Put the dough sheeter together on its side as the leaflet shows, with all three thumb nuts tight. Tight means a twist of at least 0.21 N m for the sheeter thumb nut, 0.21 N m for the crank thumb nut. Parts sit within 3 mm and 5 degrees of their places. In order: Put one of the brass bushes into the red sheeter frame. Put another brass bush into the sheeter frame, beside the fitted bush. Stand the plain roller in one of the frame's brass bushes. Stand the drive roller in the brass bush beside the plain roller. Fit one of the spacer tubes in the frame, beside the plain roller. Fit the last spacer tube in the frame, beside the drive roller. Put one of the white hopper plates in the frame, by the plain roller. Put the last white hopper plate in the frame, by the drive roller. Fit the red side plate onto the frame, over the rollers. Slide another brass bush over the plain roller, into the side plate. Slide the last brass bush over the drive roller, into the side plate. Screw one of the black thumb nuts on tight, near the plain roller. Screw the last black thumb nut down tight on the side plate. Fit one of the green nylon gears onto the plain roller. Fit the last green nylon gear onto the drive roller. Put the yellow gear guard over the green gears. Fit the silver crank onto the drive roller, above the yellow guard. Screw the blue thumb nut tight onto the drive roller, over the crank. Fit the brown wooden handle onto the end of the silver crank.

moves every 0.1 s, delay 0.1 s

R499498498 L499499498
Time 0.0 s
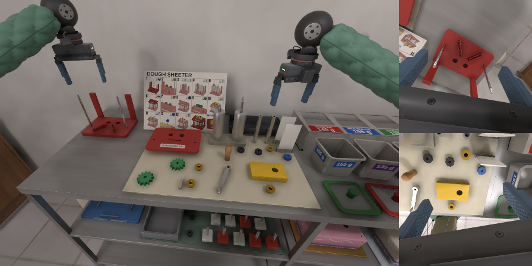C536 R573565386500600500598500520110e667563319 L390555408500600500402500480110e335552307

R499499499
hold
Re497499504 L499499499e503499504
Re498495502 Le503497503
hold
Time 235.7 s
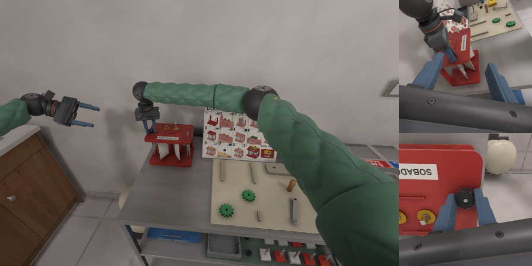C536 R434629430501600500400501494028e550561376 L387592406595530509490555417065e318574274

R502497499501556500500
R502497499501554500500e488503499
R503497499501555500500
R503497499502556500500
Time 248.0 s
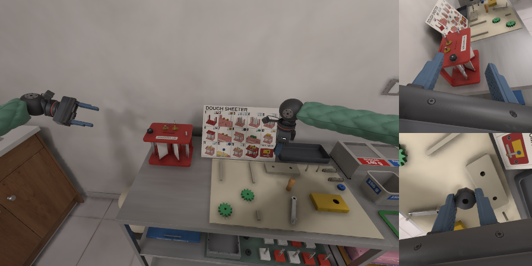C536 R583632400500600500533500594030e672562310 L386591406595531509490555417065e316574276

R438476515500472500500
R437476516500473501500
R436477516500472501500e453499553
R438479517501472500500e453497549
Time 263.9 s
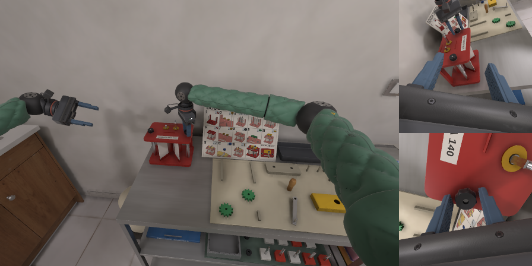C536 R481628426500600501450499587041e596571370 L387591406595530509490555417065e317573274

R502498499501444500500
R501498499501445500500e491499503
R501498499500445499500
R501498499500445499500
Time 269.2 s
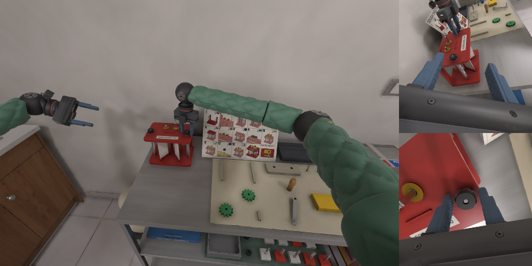C536 R481628427500600501596501472041e595579369 L387591406595530509490555417065e317574274

R501498499500445500500
R501499499500445500500
R501498499500445499500e492495503
R501498499500444499500
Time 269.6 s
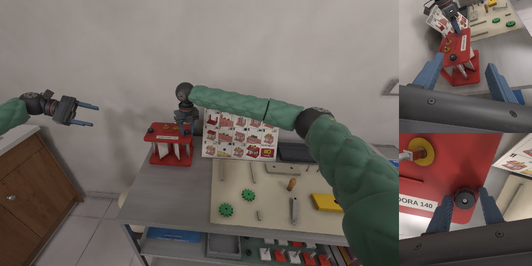C536 R481628427500600501588500547041e596576369 L387591406595530509490555417065e317573275

R501498499500444500500
R501499498500445500500e492496503
R501498499501445500500
R501498499501446500500
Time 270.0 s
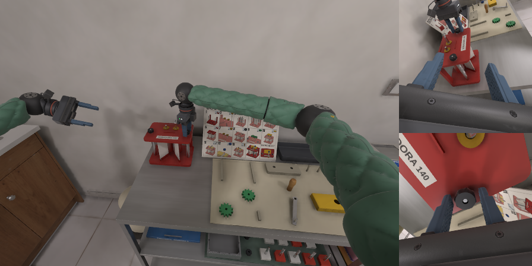C536 R481628426500600501527499596041e596573370 L387591406595530509490555417065e317573274

R501500498500445499500e491498503
R501498499500445499500
R501498499500445500500
R501499499500445500500e491498503
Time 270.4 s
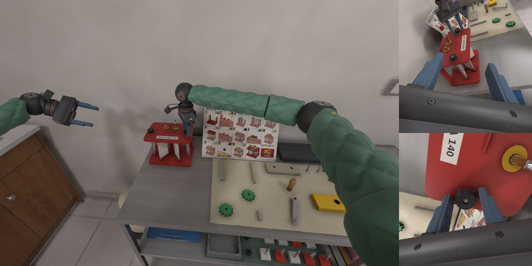C536 R481628426500600501450499587041e596571370 L387591406595530509490555417065e317573274

R501499499501445500500
R501497499501445500500
R502498498500445499500e491498503
R502498499500445499500
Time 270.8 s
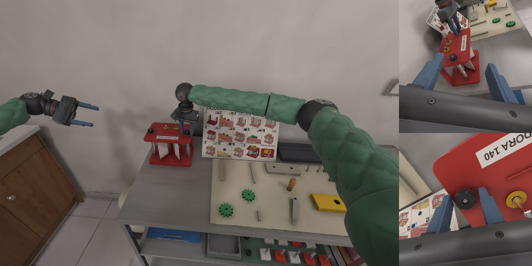C536 R481628426499600501403499525041e596569370 L387591406595530509490555417065e317573274

R501499499500444500500
R502499499500445500500e491499503
R502498499500449500500
R501497499501467500500
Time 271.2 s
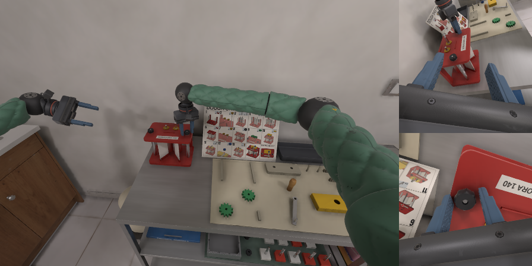C536 R481628426500600501414500450041e596567370 L387591406595530509490555417065e317573274

R501498499500487500500
R501498499500498500500
R501499499500500500475
R501499499
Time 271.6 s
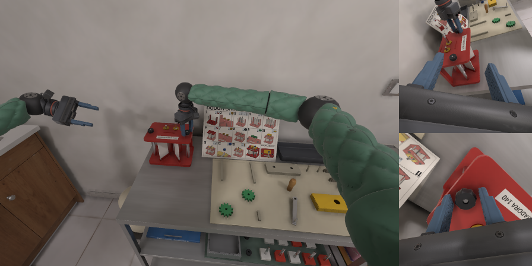C536 R481628426500600501432500426041e596567370 L387591406595530509490555417065e317573274

hold
hold
hold
hold
R501498499500522501500
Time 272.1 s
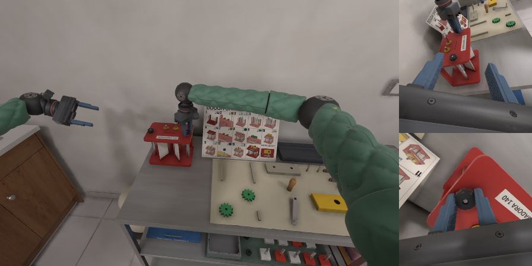C536 R481628426500600501432501426028e596567370 L387591406595530509490555417065e317573274

R501498499500544501500e492505502
R501498499500555501500
R501498499500556501500
R501498500501554501500e491507502
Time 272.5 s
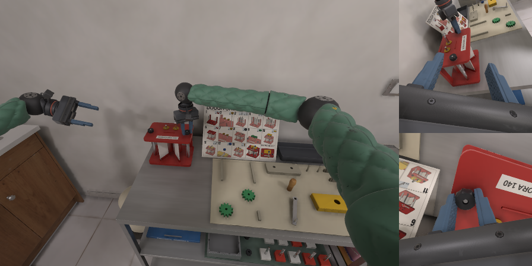C536 R481628426500600501405500468028e596567370 L387591406595530509490555417065e317573274

R501498500501556501500
R501498500501556501500
R501498500501555501500e493508501
R502498500501555501500
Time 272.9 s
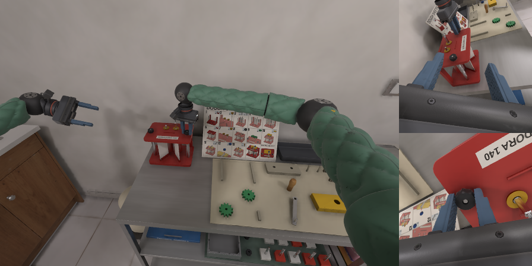C536 R481628426501600500411500545028e595570370 L387591406595530509490555417065e317573274

R502498500501556501500e494506501
R502498500501556501500
R502498500501555501500
R502498499501554501500e493508501
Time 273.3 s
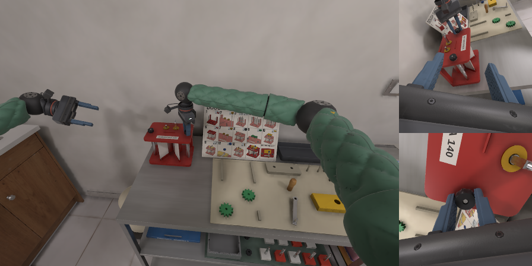C536 R481628426501600500469500595028e595571370 L387591406595530509490555417065e317573274

R502498499501555501500
R502498499501555501500
R502497499501556500500e492508501
R502497499501555500500
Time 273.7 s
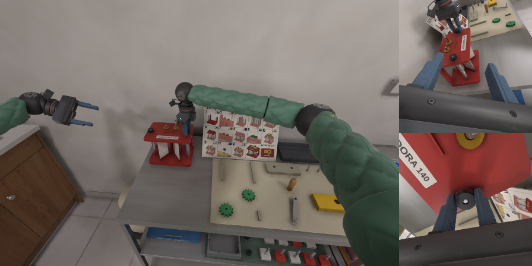C536 R481628426500600500546500589028e596574369 L387591405595530509490555417065e317573274

R502498499501555500500
R502497499501555501500e492508501
R502497499501554501500
R502497499500555501500
